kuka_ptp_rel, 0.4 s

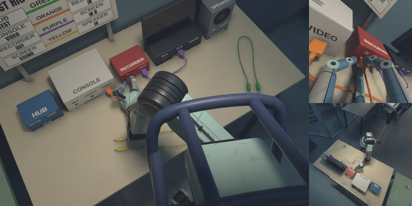R joints -18 39 122 50 -70 72, 552 8 38, 83 -48 -28, -46 -88 14, 20, tips 0 -18 146, 15 8 146, -16 8 146. Torso joints 230. Base. Camera 10 304 1113, 34 -26 -90, -65 -76 -2

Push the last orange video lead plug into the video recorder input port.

PTP_REL {A1 4.89, A2 0.95, A3 7.70, A4 -17.91, A5 -8.80, A6 -4.02}
GRIP(24.2)
SET_thumb({thumb_x 0.0, thumb_y 2.1, thumb_z -0.5})
SET_index({index_x -0.2, index_y -0.5, index_z 0.0})
SET_middle({middle_x 1.4, middle_y -0.4, middle_z -0.3})
